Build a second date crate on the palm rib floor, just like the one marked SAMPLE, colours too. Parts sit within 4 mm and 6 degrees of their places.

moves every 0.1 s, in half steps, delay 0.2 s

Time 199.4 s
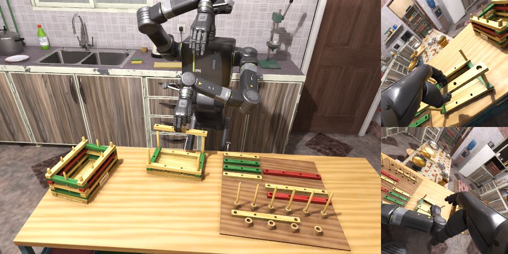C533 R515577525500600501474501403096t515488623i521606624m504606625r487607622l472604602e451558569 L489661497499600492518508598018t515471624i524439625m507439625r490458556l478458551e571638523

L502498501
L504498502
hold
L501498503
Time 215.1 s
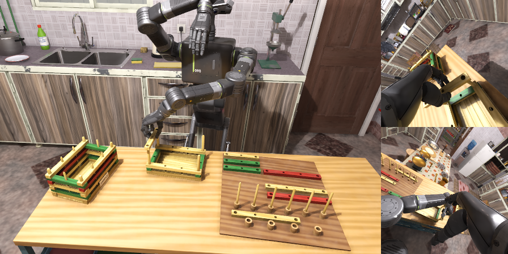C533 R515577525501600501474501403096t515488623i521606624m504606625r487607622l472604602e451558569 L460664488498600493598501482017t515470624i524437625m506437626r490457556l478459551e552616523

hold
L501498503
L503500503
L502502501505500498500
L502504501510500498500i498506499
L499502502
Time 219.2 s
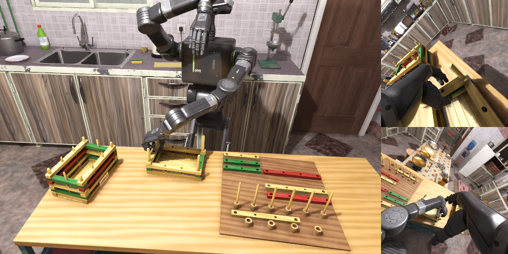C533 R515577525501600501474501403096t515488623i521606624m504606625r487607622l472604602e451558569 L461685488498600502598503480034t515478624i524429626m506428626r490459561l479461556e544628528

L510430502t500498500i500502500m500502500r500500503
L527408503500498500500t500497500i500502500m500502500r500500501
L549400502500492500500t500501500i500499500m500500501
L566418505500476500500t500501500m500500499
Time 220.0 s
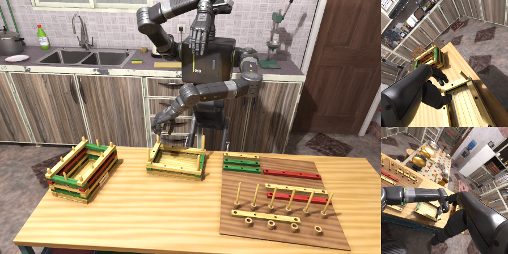C533 R515577525501600501474501403096t515488623i521606624m504606625r487607622l472604602e451558569 L476659488497600500600503501029t515475624i524431625m506431625r490460566l478461559e569614518

L614496513501446503500
L616498514501446503500e618474524
L614498513499446502500e606478532
L615498512500446500500e600484536
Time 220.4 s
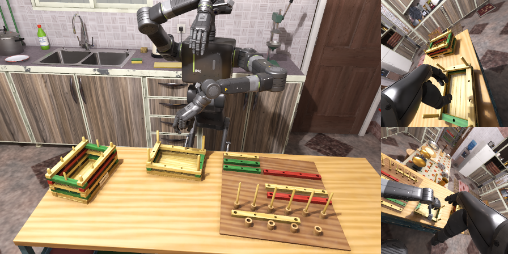C533 R515577525501600501474501403096t515488623i521606624m504606625r487607622l472604602e451558569 L498657490495600497593505538030t515475624i524431625m506431626r490460566l478461559e596607519

L613496511500446500500
L615504512500446500500
L613498511500446500500
L609502511500446500500
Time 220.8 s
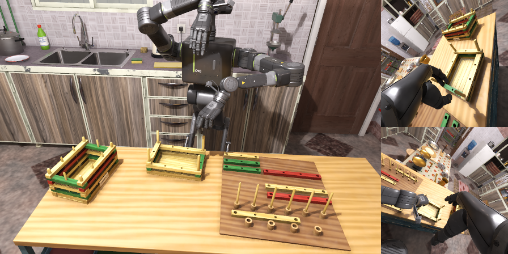C533 R516577525500600501474501403096t515488623i521606624m504606625r487607622l472604602e451558569 L522658492495600495572507569030t515475624i524431625m506431626r490460566l478461559e617604526

L603508510500446500500
L593520508500446500500e549508537
L584532509500448500500
L574552506499456497500
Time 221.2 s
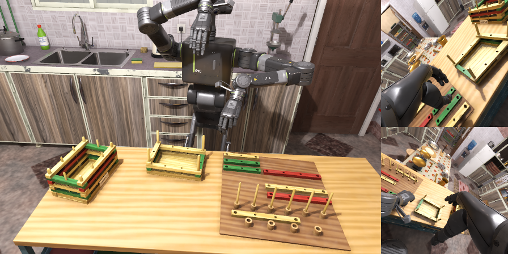C533 R516577525500600501474501403096t515488623i521606624m504606625r487607622l472604602e451558569 L544659493496600493542508591030t515475624i524431625m506431626r490460566l478461559e632606535

L567572506501468498500
L552596506501484498500
L535608505e513534515
L516590503
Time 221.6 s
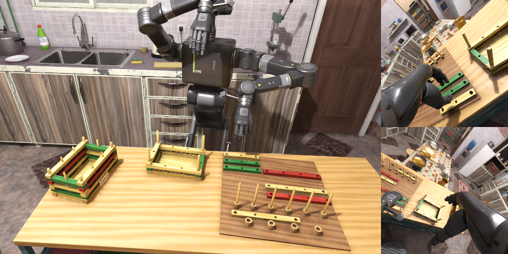C533 R515577525501600501474501403096t515488623i521606624m504606625r487607622l472604602e451559569 L559671494498600492515508598030t515475624i524431625m506431626r490460566l478461559e639611541

L504564502
L499532502
hold
hold
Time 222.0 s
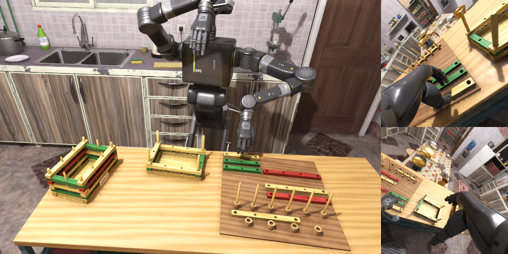C533 R516577525500600501474501403096t515488623i521606624m504606625r487607622l472604602e451558569 L562688494499600492515508599030t515475624i524431625m506431626r490460566l478461559e640617543

hold
hold
hold
L496498500
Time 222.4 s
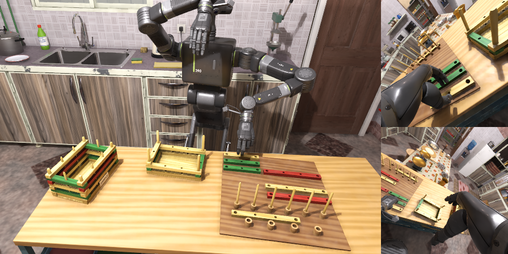C533 R516577525500600501474501403096t515488623i521606624m504606625r487607622l472604602e451558569 L563688494499600492515508599030t515475624i524431625m506431626r490460566l478461559e640617543

L495496502
L495496502
hold
hold
hold
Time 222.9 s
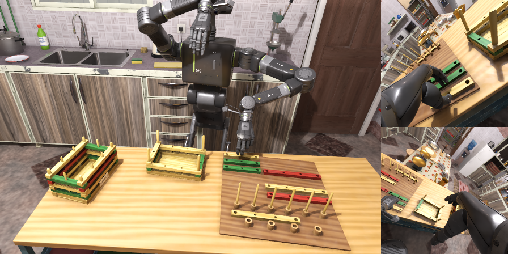C533 R516577525500600501474501403096t515488623i521606624m504606625r487607622l472604602e451558569 L562688494499600492515508599030t515475624i524431625m506431626r490460566l478461559e639618542

L499520502
L499538502
L501542503
L499526502
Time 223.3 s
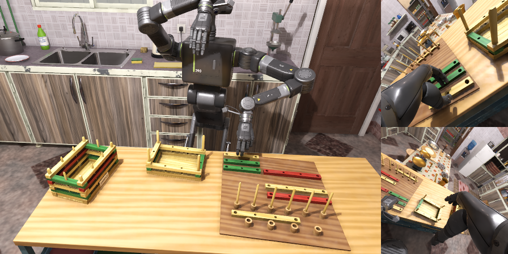C533 R516577525500600501474501403096t515488623i521606624m504606625r487607622l472604602e451558569 L562691494499600492515508599030t515475624i524431625m506431626r490460566l478461559e639618542

L499512502
hold
hold
L499498502t500498500i500502500m500503500
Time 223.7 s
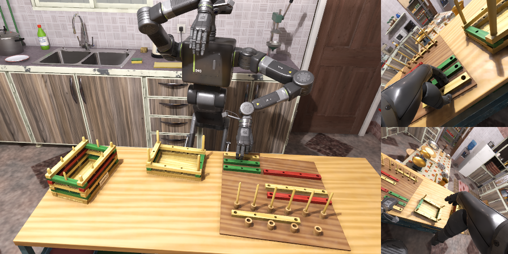C533 R516577525500600501474501403096t515488623i521606624m504606625r487607622l472604602e451558569 L562696494499600492515508599029t515475624i524431625m506431626r490460566l478461559e638621542

Lt500496500i500505500m500506499
hold
Lt500496500i500505500m500505500
Lt500497500i500505500m500504500
Lt500501500i500505500m500499500
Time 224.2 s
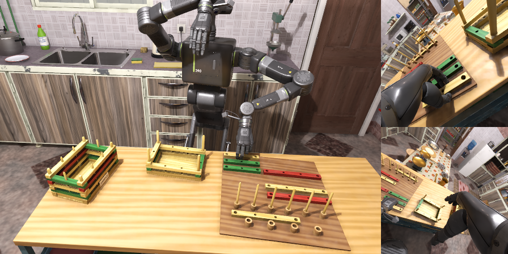C533 R516577525500600501474501403096t515488623i521606624m504606625r487607622l472604602e451558569 L562696494499600492515508599022t515472624i524435625m506436625r490460566l478461559e638621542

Lt500498500i500501500m500501500
Lt500493498i499501499m500503499r500500499l501500499
Lt501488497i499503498m500506498r500500497l501500497
Lt501488497i499505499
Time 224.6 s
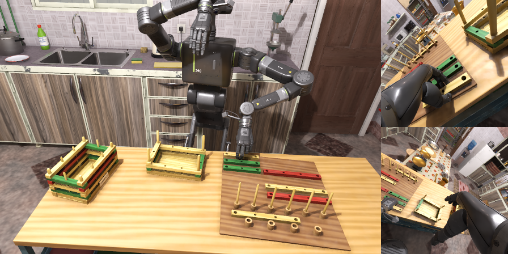C533 R516577525500600501474501403096t515488623i521606624m504606625r487607622l472604602e451558569 L562696494499600492515508599020t515473624i524438626m506437625r490460566l478461559e638621542

Li499506499m500506498r500500497l501500497
Lr500500497
L497480501m499506498l500500498
L496452500r500500497l500500498
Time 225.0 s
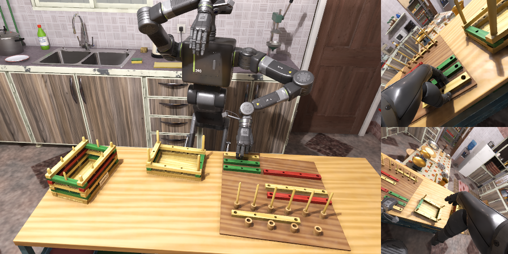C533 R516577525500600501474501403096t515488623i521606624m504606625r487607622l472604602e451558569 L562696494499600492515508599018t515470624i524438626m507438625r490460563l479461556e638621542

L486422498500502500500e506466501
L472406494500508500500r500499497l500499498e499458493
L461410489500522500500
L459436488500538500500
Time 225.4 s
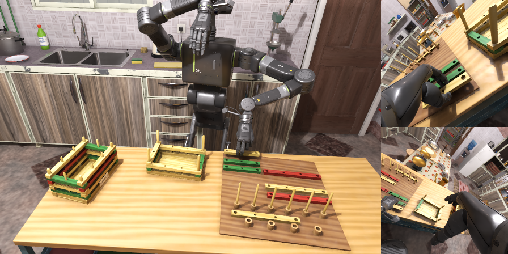C533 R516577525500600501474501403096t515488623i521606624m504606625r487607622l472604602e451558569 L562688494499600492515508599018t515471624i523438626m506438625r490460560l479461554e639618542

L460456487500550500500r500499498l500499499
L460468487500554500500
L454468486500556500500
L447472485500556500500r499498499l500499499
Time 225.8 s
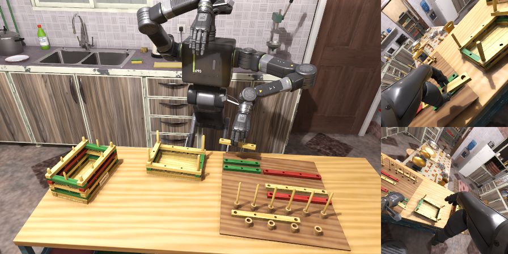C533 R515577525500600501474501403096t515488623i521606624m504606625r487607622l472604602e451558569 L554674491497600492537508592018t515471624i523438626m506438625r490459557l478460552e639612541

L442474483499556502500e472474474
L445474482499554502500
L445474480500554500500
L446476483500554500500
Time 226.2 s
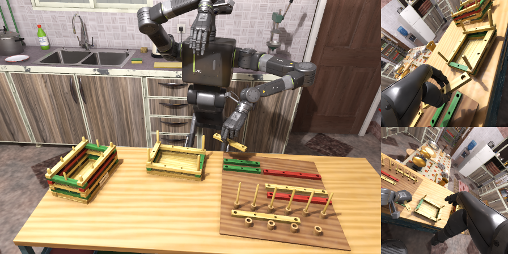C533 R516577525500600501474501403096t515488623i521606624m504606625r487607622l472604602e451558569 L544669488494600495570508571018t515471624i523438626m506438625r490457556l478458551e635608538

L445476482500554500500
L445474482500554500500
L445474482500556500500
L444474484499556502500
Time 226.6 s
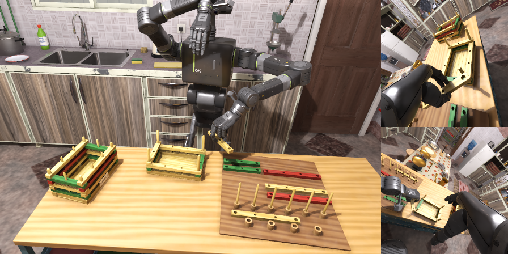C533 R516577525500600501474501403096t515488623i521606624m504606625r487607622l472604602e451558569 L533664484493600497591508541018t515471624i523438626m506438625r490457556l478458551e626605531

L444476484499556502500
L447480485499554502500
L457492489499544502500
L470512493500528500500e444512484
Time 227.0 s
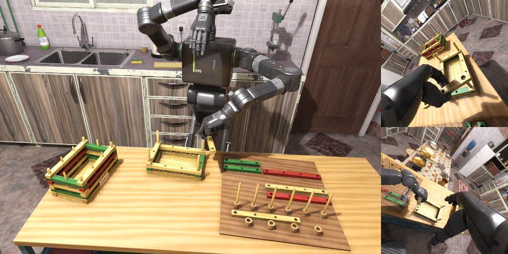C533 R516577525500600501474501403096t515488623i521606624m504606625r487607622l472604602e451558569 L522660480492600501600508503018t515471624i523438626m506438625r490457556l478458551e612610523

L484518497498514499500e470506493
hold
L498502504
hold
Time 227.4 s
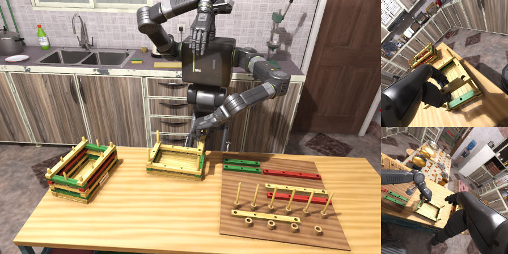C533 R515577525500600501474501403096t515488623i521606624m504606625r487607622l472604602e451558569 L515661478491600503598509481018t515471624i523438626m506438625r490457556l478458551e600612520

hold
L500496509493500501500
L500496515488502503500
L501498513488502501500
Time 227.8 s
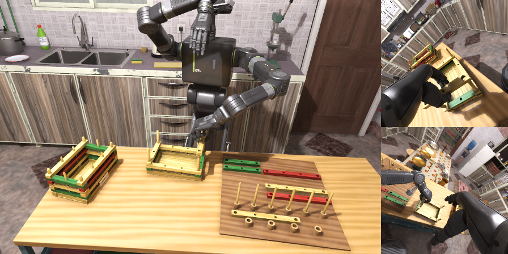C533 R516577525500600501474501403096t515488623i521606624m504606625r487607622l472604602e451558569 L515661478491600502598509480018t515471624i523438626m506438625r490457556l478458551e600612520

L501500507
L498500504
hold
Lt500489497
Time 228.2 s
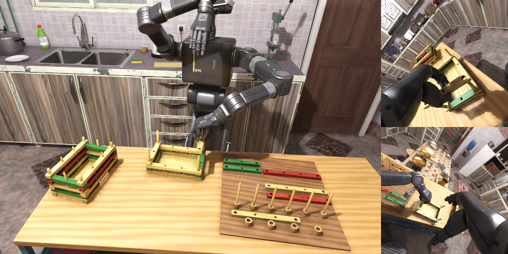C533 R516577525500600501474501403096t515488623i521606624m504606625r487607622l472604602e451558569 L515661480490599496597509479018t515471624i523438626m506438625r490457556l478458551e604612521

hold
hold
hold
hold
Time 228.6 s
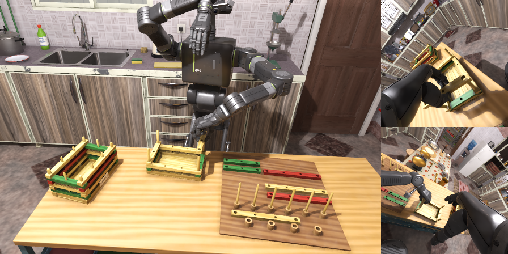C533 R515577525500600501474501403096t515488623i521606624m504606625r487607622l472604602e451558569 L515662480490599496597509479018t515471624i523438626m506438625r490457556l478458551e604612520

L498498504
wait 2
L501506503499498502500
L500514500
L500512496499498502500
L496502489499498502500
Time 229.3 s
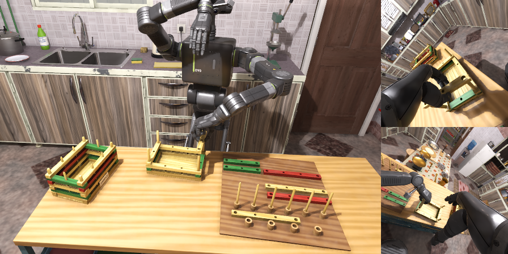C533 R515577525500600501474501403096t515488623i521606624m504606625r487607622l472604602e451558569 L515662480490599496597509479018t515471624i523438626m506438625r490457556l478458551e604613521

hold
L496498498
hold
hold
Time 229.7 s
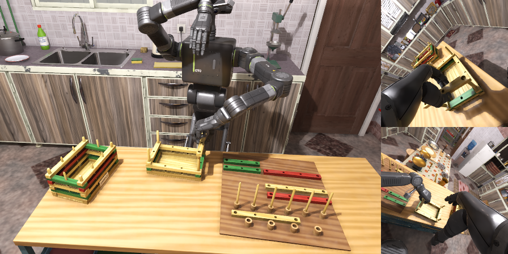C533 R516577525500600501474501403096t515488623i521606624m504606625r487607622l472604602e451558569 L515664478489599496598510480018t515471624i523438626m506438625r490457556l478458551e603614521

hold
L499500502505500498500
L498502499511500496500
L498502499510500498500
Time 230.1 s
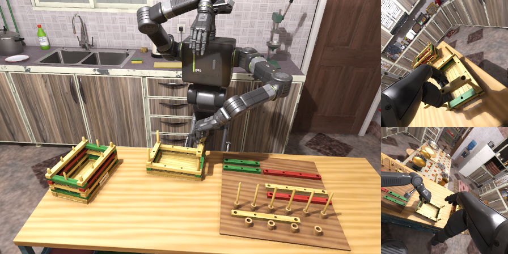C533 R516577525500600501474501403096t515488623i521606624m504606625r487607622l472604602e451558569 L515664478489599496598510480018t515471624i523438626m506438625r490457556l478458551e603614521

hold
hold
hold
L499514506
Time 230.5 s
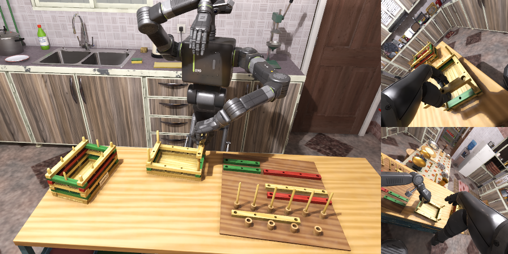C533 R515577525500600501474501403096t515488623i521606624m504606625r487607622l472604602e451558569 L515665478490600501598510481018t515471624i523438626m506438625r490457556l478458551e601615520

L499534506503502499500
L499554506
L498560504e491526500
L499562502e491524500
